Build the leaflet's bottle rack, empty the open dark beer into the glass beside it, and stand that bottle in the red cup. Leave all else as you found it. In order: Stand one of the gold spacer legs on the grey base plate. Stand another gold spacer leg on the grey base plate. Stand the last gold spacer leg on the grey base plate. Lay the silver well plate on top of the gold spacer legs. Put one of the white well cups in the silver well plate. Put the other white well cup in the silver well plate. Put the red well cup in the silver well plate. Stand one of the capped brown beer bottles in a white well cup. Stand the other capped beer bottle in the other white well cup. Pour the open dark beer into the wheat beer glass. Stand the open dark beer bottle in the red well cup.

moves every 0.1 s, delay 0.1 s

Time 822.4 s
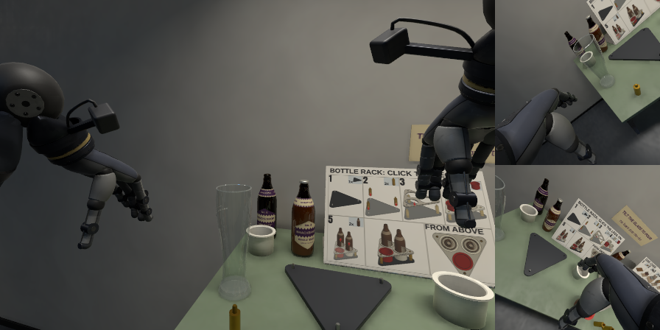C508 R563521324500600500534500594096t515488623i521606624m504606625r487607622l472604602e604523263 L448537345500600500466500406096t515512623i521394624m504394625r487393622l472396602e393551307 E520507

hold
E493510
E475535
E450568
E428599
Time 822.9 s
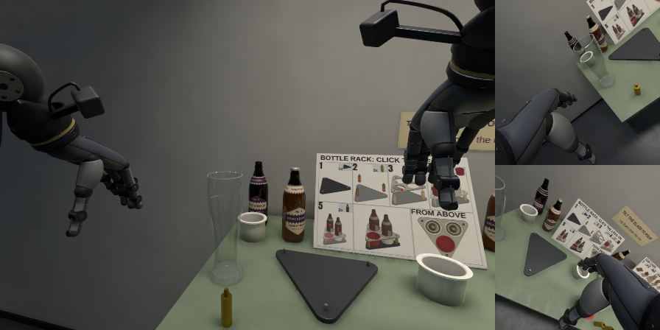C512 R557519327500600500528500596096t515488623i521606624m504606625r487607622l472604602e601521268 L442535342500600500472500404096t515512623i521394624m504394625r487393622l472396602e388549300 E517512

E414618
E413619
E425603
E449571
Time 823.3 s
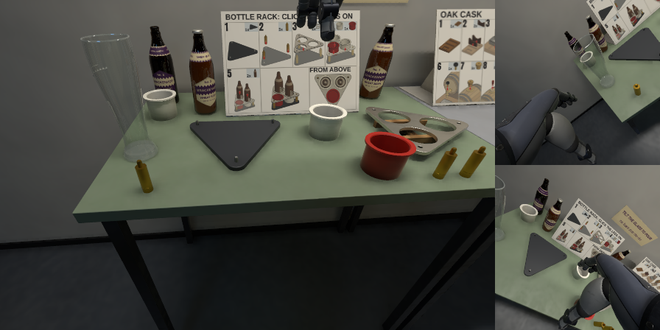C540 R518507342500600500493500600096t515488623i521606624m504606625r487607622l472604602e580510303 L405524316500600500507500400096t515512623i521394624m504394625r487393622l472396602e370538259 E496540

hold
hold
hold
hold
